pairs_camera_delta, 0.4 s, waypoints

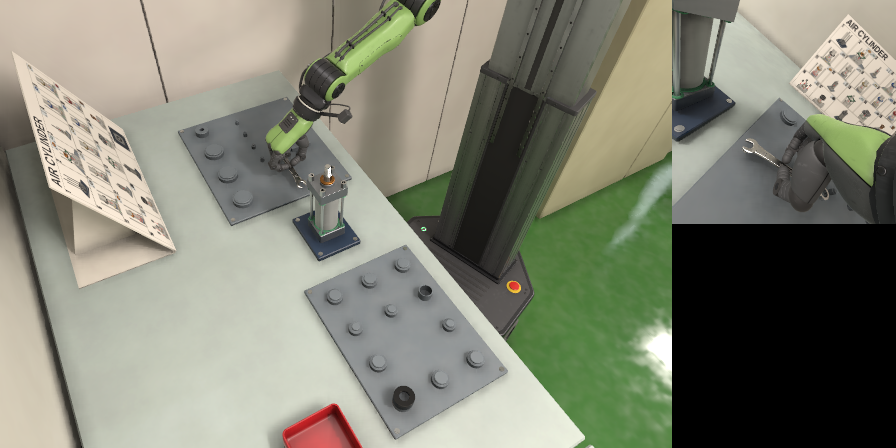R -109 -129 1221, -4 59 81, -84 42 -35, 0, tips 18 34 107, 19 55 108, 7 44 64, -10 42 57. Base. Camera 881, 3 -64 -77

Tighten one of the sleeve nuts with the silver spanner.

position x=+11 y=-49 z=-115 rotation rx=+0.4 ry=-10.2 rz=-2.6 grip=-1 thumb thumb_x=+0 thumb_y=+4 thumb_z=-2 index index_x=+1 index_y=-4 index_z=-2 middle middle_x=+0 middle_y=+0 middle_z=+0 ring ring_x=+0 ring_y=-1 ring_z=+1
